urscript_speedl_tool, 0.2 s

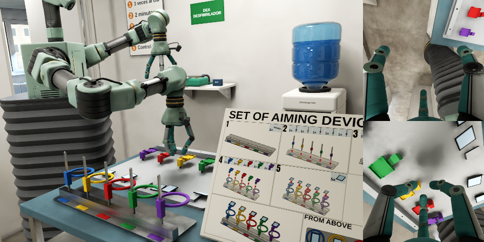R -36 325 1036, -3 100 -3, -99 -3 13, 29, tips 0 -23 146, 20 12 146, -20 11 146. L -91 100 1436, 0 100 0, 6 0 -100, 142, tips 0 82 147, 71 -41 147, -71 -41 147. Base. Camera 407, -1 21 98, 100 6 0

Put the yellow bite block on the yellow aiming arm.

speedl(in_tool([-0.061, -0.013, 0.017, 0.00, -0.02, 0.00]), a=5) # right
rq_move(202) # right
set_thumb([0.000, 0.000, 0.000]) # right
set_index([0.000, 0.000, 0.000]) # right
set_middle([0.000, 0.000, 0.000]) # right
speedl(in_tool([0.000, 0.000, 0.000, 0.00, 0.00, 0.00]), a=5) # left
rq_move(0) # left
set_thumb([0.000, 0.000, 0.000]) # left
set_index([0.000, 0.000, 0.000]) # left
set_middle([0.000, 0.000, 0.000]) # left
set_base([0.000, 0.000, 0.00])
